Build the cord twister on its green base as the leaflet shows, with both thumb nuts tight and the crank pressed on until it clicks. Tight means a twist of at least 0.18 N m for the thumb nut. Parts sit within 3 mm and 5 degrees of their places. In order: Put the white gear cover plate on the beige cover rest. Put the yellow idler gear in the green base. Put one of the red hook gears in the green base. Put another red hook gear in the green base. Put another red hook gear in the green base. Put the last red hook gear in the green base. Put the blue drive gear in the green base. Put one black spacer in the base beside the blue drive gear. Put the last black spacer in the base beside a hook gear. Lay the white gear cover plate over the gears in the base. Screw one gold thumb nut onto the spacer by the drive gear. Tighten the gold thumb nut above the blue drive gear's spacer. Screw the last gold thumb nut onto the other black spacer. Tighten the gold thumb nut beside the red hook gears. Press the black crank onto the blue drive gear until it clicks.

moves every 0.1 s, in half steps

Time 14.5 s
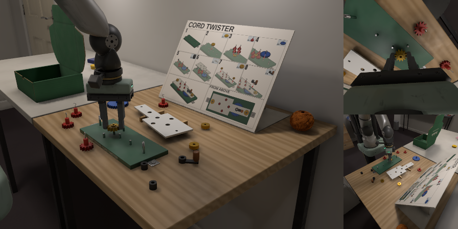C522 R460587442500600501400500508033e411460408

R499504502
R499508502
R500510500
R500510500
R499516502
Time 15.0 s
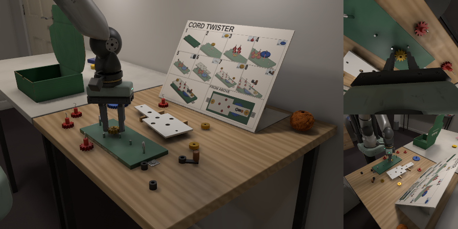C522 R460590442500600500400500508033e412461409

R499514502
R499510502
hold
hold
R499500502500500500514
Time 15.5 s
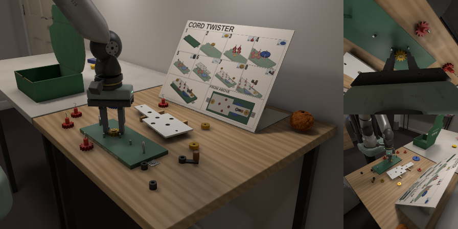C522 R460591442500600500400500508035e414462410

hold
R500500500
hold
R500500500500502500500
R500492500500504500500
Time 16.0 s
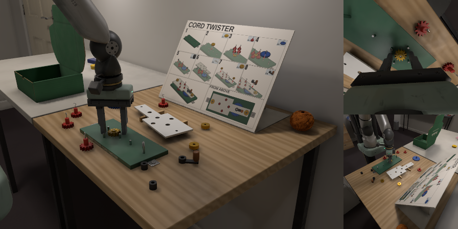C522 R460591442500600500400500509047e414462410

R501482498500508500500
R497466496500516500500
R492454494500524500479
R483452485500528500500
R471460473500530500500
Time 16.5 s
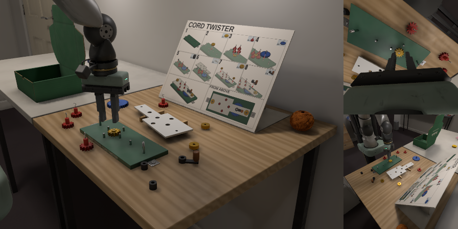C522 R458581440500600501403500526026e405458405

R461482464500530500500
R457502460499530502500
R458512463499530502500
R461510466500526500500
R470504475500518500500
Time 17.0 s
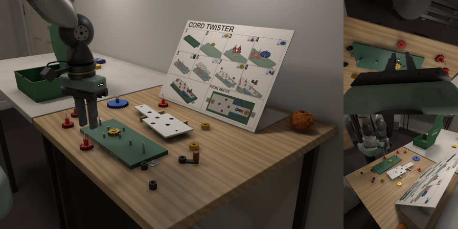C522 R447581430500600501414500552026e395455397

R483500485500510500500
R493500492
R499500497499502502500
R500500500
hold
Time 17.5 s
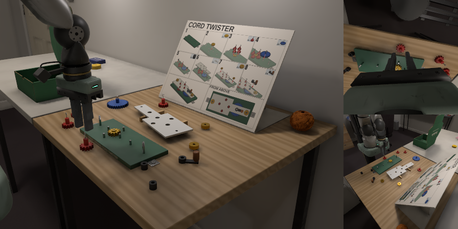C522 R444581428500600500417499556026e393455396

R500502500
R500512500
R500522500
R500530500
R498534499
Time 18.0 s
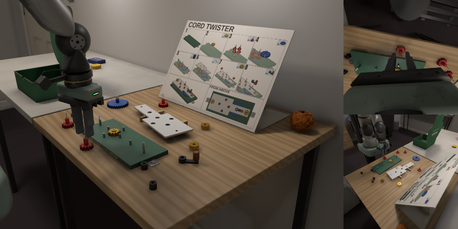C522 R444585428500600500417499556026e397456398

R498530499
R500524500
R502516501
R502508501
hold
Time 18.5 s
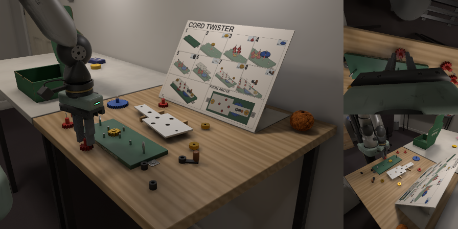C522 R444591428499600500417499556026e402457402

R500502500
R500500500501500498474
hold
hold
hold
R500498500
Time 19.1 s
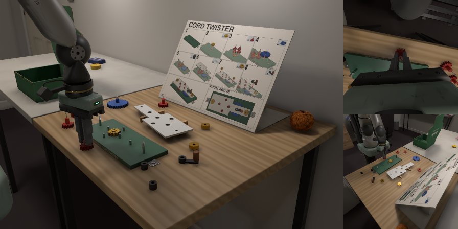C522 R444591428500600501417500556011e402457402

R500488500
R500474500
R498456499
R500446500
R501454498
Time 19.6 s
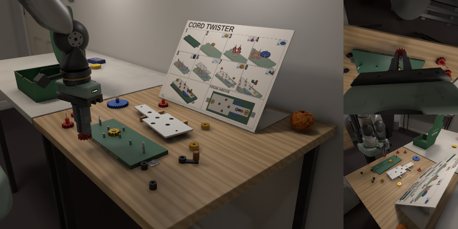C522 R444584428501600501417500556011e394455396

R501468498
R500482500
hold
hold
hold
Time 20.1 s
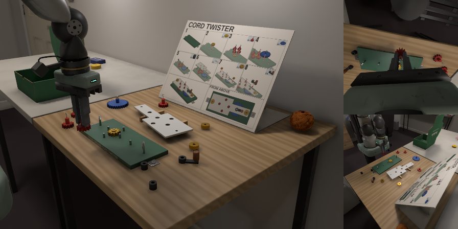C522 R444577428500600501417500556011e390454394

R509502509500502500500
R522504519500504500500
R540504536499508502500
R556504550500512500500
R568506558500514500500
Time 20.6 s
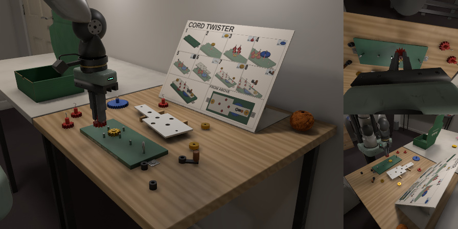C522 R453578436500600500421500561011e399456400

R570508559501514498500
R557516549501512498500
R539520534500508500500
R520522518
R506520505501502498500
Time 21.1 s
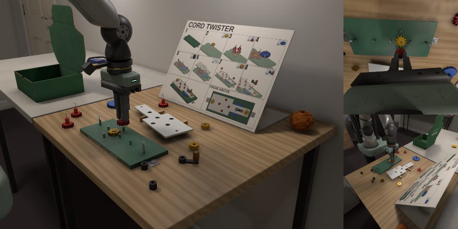C522 R466583447500600500427500568011e412461411

R500512500
hold
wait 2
R501502498
R501506498
R501510498
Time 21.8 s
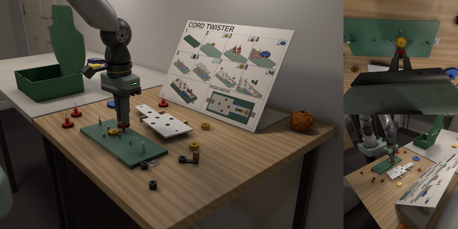C522 R466585447500600500427500568011e413462412

R500512500
R500514500
R500514500
hold
hold
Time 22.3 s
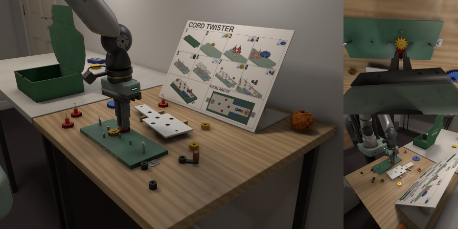C522 R466588447500600500427500568011e415463413

hold
R500500500500500500515
hold
hold
hold
R500494500
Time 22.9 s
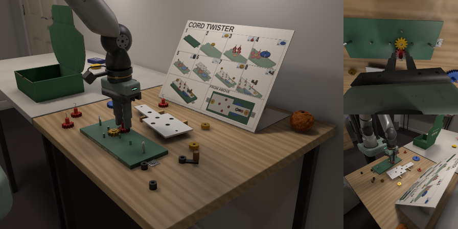C522 R466588447500600500427500568026e415463413

R500482500
R500464500
R500444500
R492438503
R479450508
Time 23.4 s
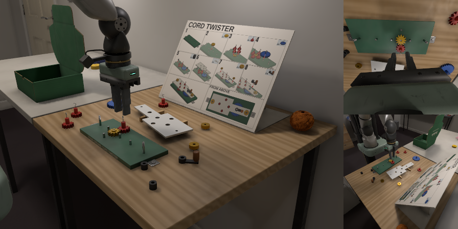C522 R465577447501600501427500568026e408460408

R457472517
R433492526
R418508530
R413516530499502502500
R413520530
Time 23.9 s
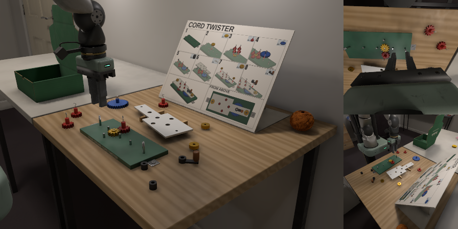C522 R447575454500600500428500569026e399457405

R412522532
R414522533
R420518529
R436512523
R457508515
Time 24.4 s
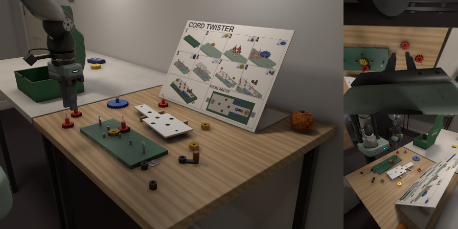C522 R425580462500600500428500569026e394456407

R478504510
R492502503
R498502499500502500500
R500500500
hold
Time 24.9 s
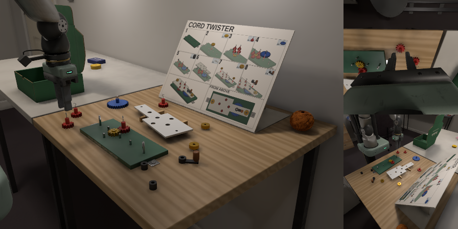C522 R422581463500600500428500570026e394457407

hold
R500512500
R502524501
R502532501
R501534498
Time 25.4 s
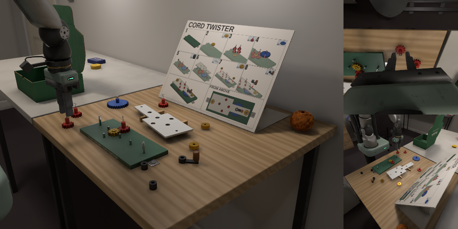C522 R422585463500600500428500570026e396458411

R500530500
R500524500
R500516500
R500508500
R500504500
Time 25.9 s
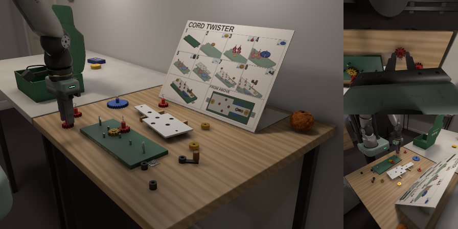C522 R422591463500600500428500570026e399459415

hold
hold
R500500500500500500474
hold
hold
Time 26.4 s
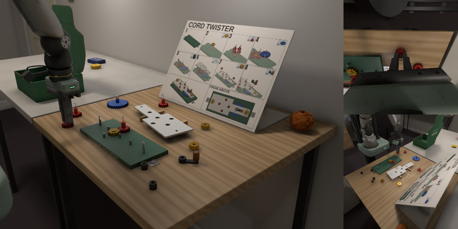C522 R422591463500600500428500570011e399459415

hold
R500498500
R500486500
R500472500
R501456498
R501448498
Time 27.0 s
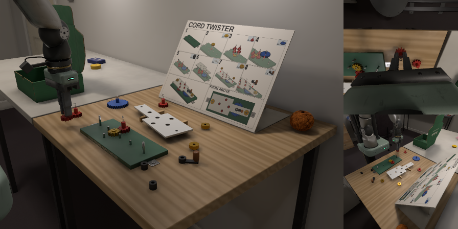C522 R422585463500600500428500570011e396458411

R498454499
R500466500
R500482500
hold
hold
hold
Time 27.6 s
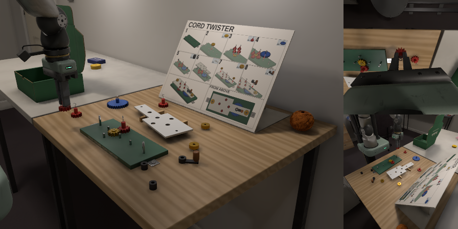C522 R422578462500600500428500570011e392456405

R511500494
R526502486500502500500
R547502471500504500500
R563502459500506500500
R576502451500506500500
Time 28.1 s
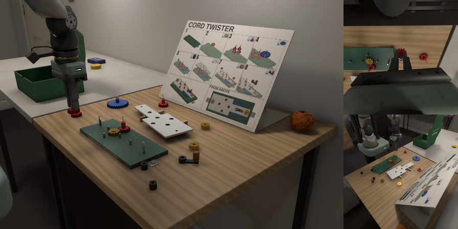C522 R430578458500600500430500571011e394456404

R581504449500506500500
R583504450500508500500
R583506450501508498500
R583506450499508497500
R578508450498508499500
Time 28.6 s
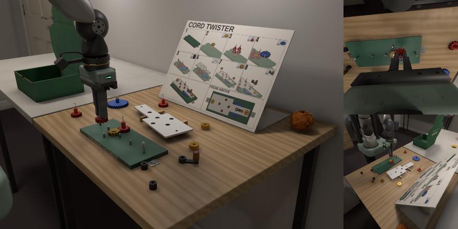C522 R455579443500600500435500576011e402457405

R563512459500506500500
R547516471
R524520487499502497500
R506520496
R497512501500500500500
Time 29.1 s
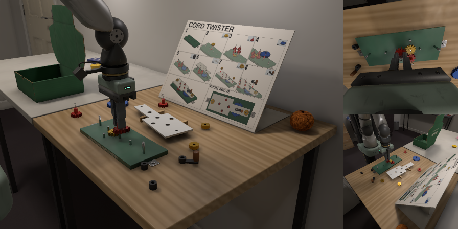C522 R465584436501600500438500579011e410460407

hold
R500500500
hold
hold
R500504500
R500508500
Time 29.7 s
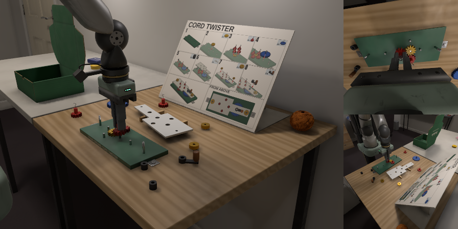C522 R465585436500600500438500578011e410460407

R500510500
R500510500
R500512500
R500512500
R500508500
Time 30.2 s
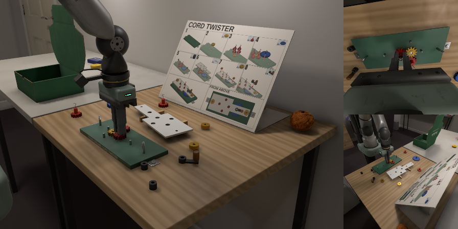C522 R465588436500600500438500578011e412461409

hold
hold
hold
R500500500500500500515
hold
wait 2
